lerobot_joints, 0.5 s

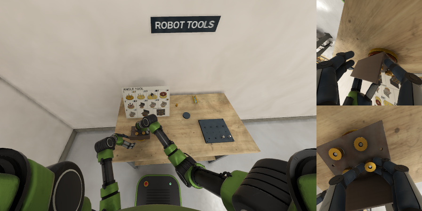R joints -36 13 87 28 -71 134, 466 124 70, 0 0 -100, -18 -98 0, 16, tips 0 -17 145, 12 17 146, -12 16 146. L joints 21 -23 121 20 -64 -148, 393 210 87, 17 -61 -77, 76 58 -29, 69, tips 0 44 145, 12 -42 146, -12 -42 147. Torso joints 707. Base. Head 0 52. Camera 108 2 887, 62 0 -78, 0 -100 0
{"right_j1.pos": -36.3, "right_j2.pos": 12.6, "right_j3.pos": 87.4, "right_j4.pos": 28.0, "right_j5.pos": -71.0, "right_j6.pos": 134.2, "right_grip.pos": 13, "right_thumb_x.pos": 0.0, "right_thumb_y.pos": -16.7, "right_thumb_z.pos": 144.6, "right_index_x.pos": 11.5, "right_index_y.pos": 16.8, "right_index_z.pos": 146.4, "right_middle_x.pos": -11.5, "right_middle_y.pos": 15.9, "right_middle_z.pos": 146.4, "left_j1.pos": 20.7, "left_j2.pos": -22.7, "left_j3.pos": 120.9, "left_j4.pos": 19.7, "left_j5.pos": -64.4, "left_j6.pos": -148.3, "left_grip.pos": 55, "left_thumb_x.pos": 0.0, "left_thumb_y.pos": 44.2, "left_thumb_z.pos": 145.5, "left_index_x.pos": 11.5, "left_index_y.pos": -42.3, "left_index_z.pos": 146.5, "left_middle_x.pos": -11.5, "left_middle_y.pos": -42.3, "left_middle_z.pos": 146.5, "t1.pos": 707.5, "forward.pos": 0.0, "left.pos": 0.0, "turn_left.pos": 0.0, "pan.pos": 0.0, "tilt.pos": 51.6}

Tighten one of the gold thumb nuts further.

{"right_j1.pos": -36.7, "right_j2.pos": 12.0, "right_j3.pos": 88.4, "right_j4.pos": 26.3, "right_j5.pos": -69.5, "right_j6.pos": 137.4, "right_grip.pos": 13, "right_thumb_x.pos": 0.0, "right_thumb_y.pos": -18.0, "right_thumb_z.pos": 144.7, "right_index_x.pos": 11.5, "right_index_y.pos": 17.9, "right_index_z.pos": 146.5, "right_middle_x.pos": -11.5, "right_middle_y.pos": 17.9, "right_middle_z.pos": 146.4, "left_j1.pos": 20.7, "left_j2.pos": -22.7, "left_j3.pos": 121.0, "left_j4.pos": 19.7, "left_j5.pos": -64.4, "left_j6.pos": -148.3, "left_grip.pos": 55, "left_thumb_x.pos": 0.0, "left_thumb_y.pos": 43.2, "left_thumb_z.pos": 145.5, "left_index_x.pos": 11.5, "left_index_y.pos": -42.7, "left_index_z.pos": 146.5, "left_middle_x.pos": -11.5, "left_middle_y.pos": -42.7, "left_middle_z.pos": 146.5, "t1.pos": 707.6, "forward.pos": 0.2, "left.pos": -0.1, "turn_left.pos": 0.0, "pan.pos": 0.0, "tilt.pos": 51.6}
